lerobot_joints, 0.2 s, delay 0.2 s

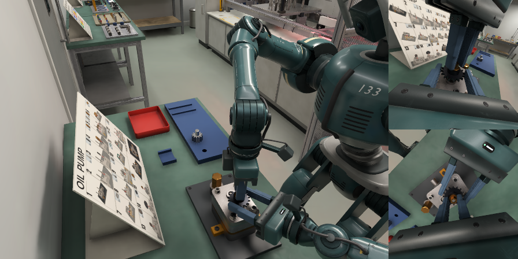R joints 118 -5 -117 71 -53 74 87, 468 75 143, 1 1 -100, 39 92 1, 19. L joints 62 63 -84 117 5 8 -117, 467 80 117, 45 -88 -13, -89 -45 -1, 54. Torso joints 369. Base. Camera 725 447 631, -29 -76 -57, -93 37 -2
{"right_j1.pos": 118.0, "right_j2.pos": -5.1, "right_j3.pos": -117.3, "right_j4.pos": 71.4, "right_j5.pos": -52.7, "right_j6.pos": 73.6, "right_j7.pos": 87.5, "right_grip.pos": 18, "left_j1.pos": 62.1, "left_j2.pos": 62.6, "left_j3.pos": -84.4, "left_j4.pos": 116.9, "left_j5.pos": 5.4, "left_j6.pos": 8.1, "left_j7.pos": -117.3, "left_grip.pos": 49, "t1.pos": 368.6, "forward.pos": 0.0, "left.pos": 0.0, "turn_left.pos": 0.0}

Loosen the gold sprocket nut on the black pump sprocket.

{"right_j1.pos": 122.4, "right_j2.pos": -8.0, "right_j3.pos": -124.3, "right_j4.pos": 71.0, "right_j5.pos": -43.9, "right_j6.pos": 69.8, "right_j7.pos": 135.3, "right_grip.pos": 18, "left_j1.pos": 62.1, "left_j2.pos": 62.6, "left_j3.pos": -84.5, "left_j4.pos": 116.9, "left_j5.pos": 5.4, "left_j6.pos": 8.1, "left_j7.pos": -117.3, "left_grip.pos": 41, "t1.pos": 368.6, "forward.pos": -0.2, "left.pos": -0.1, "turn_left.pos": 0.0}
